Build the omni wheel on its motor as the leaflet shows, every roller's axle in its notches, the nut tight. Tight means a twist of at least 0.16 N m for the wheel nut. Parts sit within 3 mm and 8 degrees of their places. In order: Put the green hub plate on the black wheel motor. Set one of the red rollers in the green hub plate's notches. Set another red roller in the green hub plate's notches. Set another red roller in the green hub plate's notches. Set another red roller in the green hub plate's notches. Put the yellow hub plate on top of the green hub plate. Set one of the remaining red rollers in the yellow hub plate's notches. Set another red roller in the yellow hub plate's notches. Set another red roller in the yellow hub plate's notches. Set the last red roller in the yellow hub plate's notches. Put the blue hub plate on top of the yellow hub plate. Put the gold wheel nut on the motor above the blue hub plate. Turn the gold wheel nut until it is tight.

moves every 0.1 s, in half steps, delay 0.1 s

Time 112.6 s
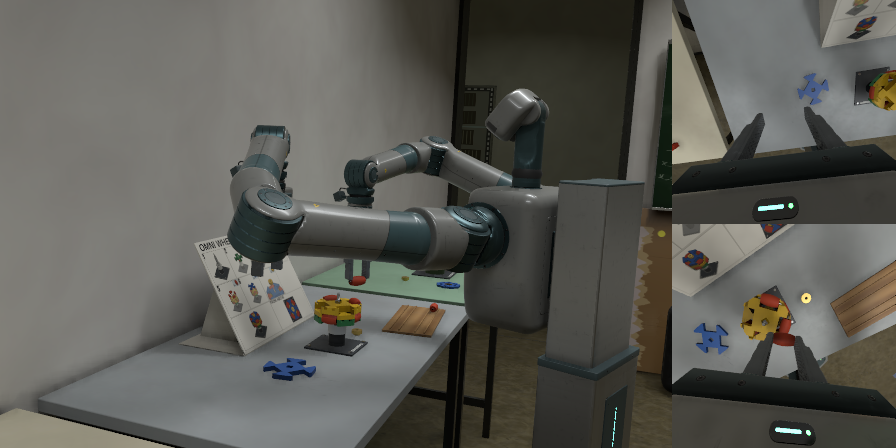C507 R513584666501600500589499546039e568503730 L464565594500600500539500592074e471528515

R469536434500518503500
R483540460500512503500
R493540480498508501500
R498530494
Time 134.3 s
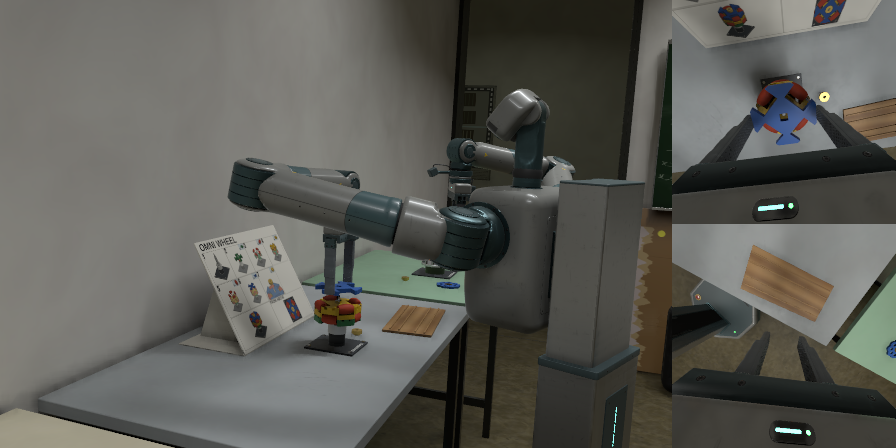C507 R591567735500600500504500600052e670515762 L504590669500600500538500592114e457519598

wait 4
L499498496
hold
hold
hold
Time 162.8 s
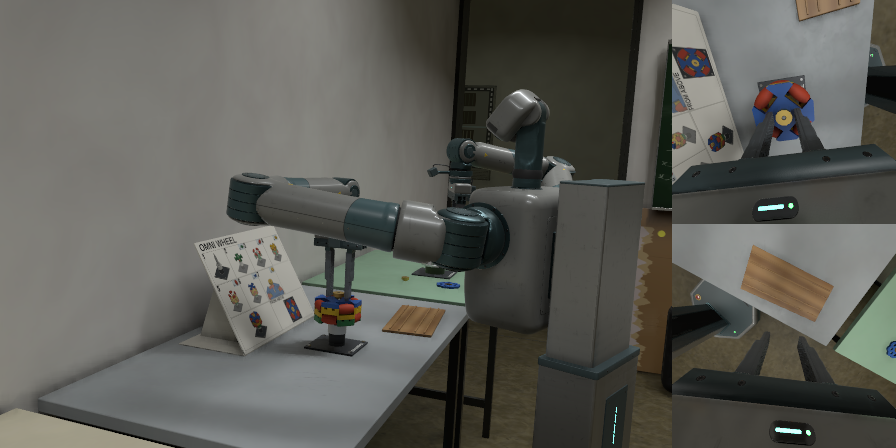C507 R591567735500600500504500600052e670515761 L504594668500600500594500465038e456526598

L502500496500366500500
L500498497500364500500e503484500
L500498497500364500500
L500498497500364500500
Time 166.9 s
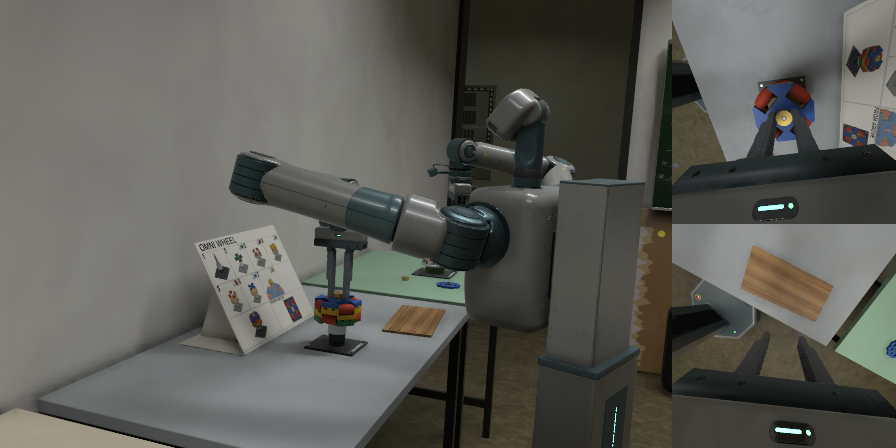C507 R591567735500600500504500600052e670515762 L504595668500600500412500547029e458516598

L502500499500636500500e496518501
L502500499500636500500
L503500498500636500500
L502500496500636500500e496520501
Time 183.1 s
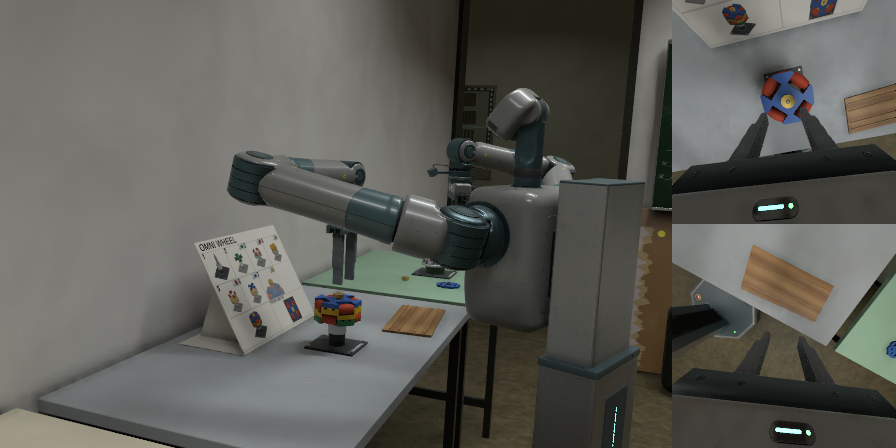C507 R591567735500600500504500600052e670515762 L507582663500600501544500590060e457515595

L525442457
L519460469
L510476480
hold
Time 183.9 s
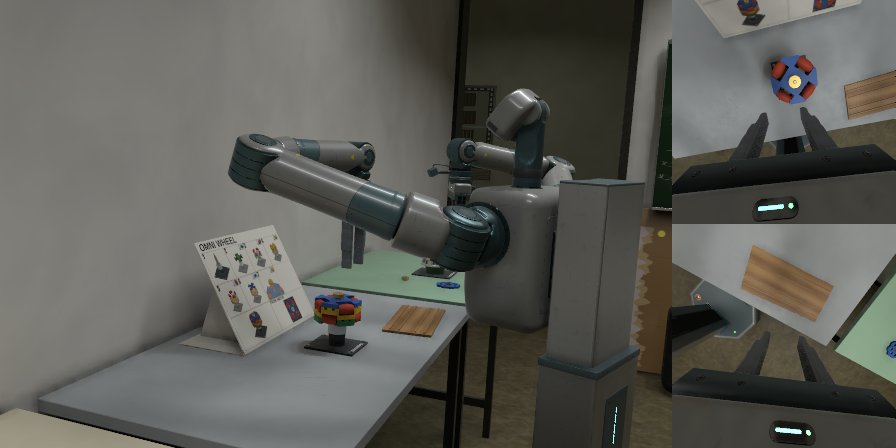C507 R591567735500600500504500600052e670515762 L512571655500600500544500590060e459507589

hold
hold
hold
hold
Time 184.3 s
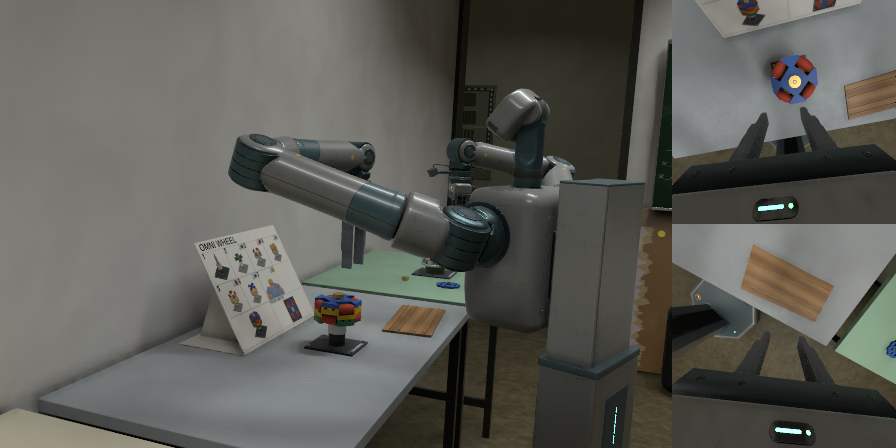C507 R591567735500600500504500600052e670515762 L512571655500600500544500590060e459507589

done
